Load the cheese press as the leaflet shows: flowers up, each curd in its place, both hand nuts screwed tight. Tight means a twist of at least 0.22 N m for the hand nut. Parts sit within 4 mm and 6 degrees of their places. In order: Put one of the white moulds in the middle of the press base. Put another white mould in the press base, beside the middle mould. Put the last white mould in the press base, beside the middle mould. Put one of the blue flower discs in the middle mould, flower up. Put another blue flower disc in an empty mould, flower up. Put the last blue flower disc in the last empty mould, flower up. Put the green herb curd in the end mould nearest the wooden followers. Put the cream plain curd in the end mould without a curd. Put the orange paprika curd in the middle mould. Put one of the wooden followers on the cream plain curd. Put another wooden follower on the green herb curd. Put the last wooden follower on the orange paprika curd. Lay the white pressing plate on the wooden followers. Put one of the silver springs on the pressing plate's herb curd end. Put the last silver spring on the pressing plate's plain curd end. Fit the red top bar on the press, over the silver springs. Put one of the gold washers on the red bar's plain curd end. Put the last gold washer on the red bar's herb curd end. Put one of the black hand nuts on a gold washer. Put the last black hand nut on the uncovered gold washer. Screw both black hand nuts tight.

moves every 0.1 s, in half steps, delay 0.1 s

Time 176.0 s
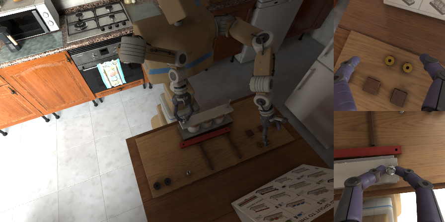C555 R508701375510588454402500478011t500487646i500515646e460607395 L618719358537585462429500430109t500564646i500438647e601638433

hold
R497500503
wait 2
Rt500509497i500488496
Rt500503499i500496499
Rt500499500i500501500
Rt500497500i500503500
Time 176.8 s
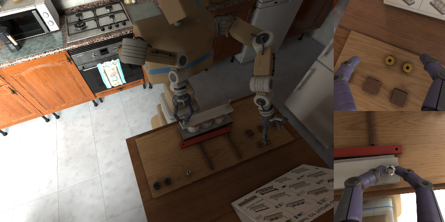C555 R508703375510588454402500478013t500486646i500516647e461608394 L618719358537585462429500430109t500564646i500438647e601638433

Rt500495500i500505500
Rt500488500i500510500
Rt500491500i500507500
hold
Ri500501500
